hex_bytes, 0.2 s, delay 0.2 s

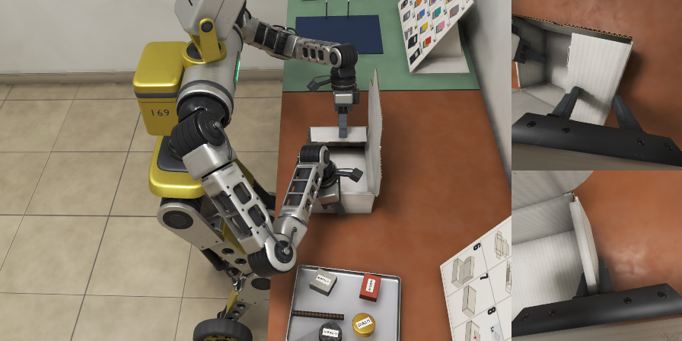R 138 1202 944, 34 94 -3, -7 -1 -100, 9. L 161 1126 1169, -2 93 -36, 6 37 93, 62. Base. Camera 1221, -6 74 67, 100 7 0

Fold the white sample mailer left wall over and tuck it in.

800800800800800800F0680280480B8008008006F5800800800
